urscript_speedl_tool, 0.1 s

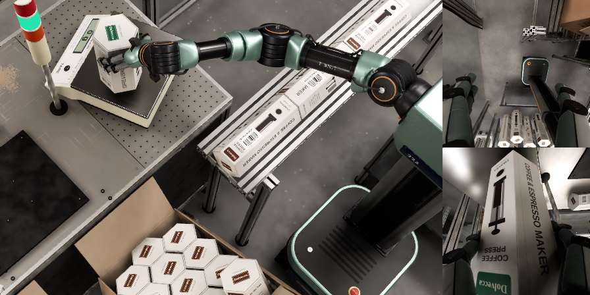R -137 1553 909, -50 72 48, -70 -1 -71, 101, tips 0 -58 147, 12 59 147, -12 62 149. L 760 1527 185, 0 100 0, -71 0 71, 126, tips 0 75 145, 12 -74 147, -12 -74 147. Camera 2796, 8 92 38, 100 -8 0

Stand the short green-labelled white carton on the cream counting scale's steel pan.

speedl(in_tool([-0.043, -0.077, 0.144, 0.02, -0.10, 0.03]), a=5) # right
rq_move(80) # right
set_thumb([0.000, 0.000, 0.000]) # right
set_index([0.000, 0.000, 0.000]) # right
set_middle([0.000, 0.000, 0.000]) # right
speedl(in_tool([0.000, 0.000, 0.000, 0.00, 0.00, 0.00]), a=5) # left
rq_move(0) # left
set_thumb([0.000, 0.000, 0.000]) # left
set_index([0.000, 0.000, 0.000]) # left
set_middle([0.000, 0.000, 0.000]) # left
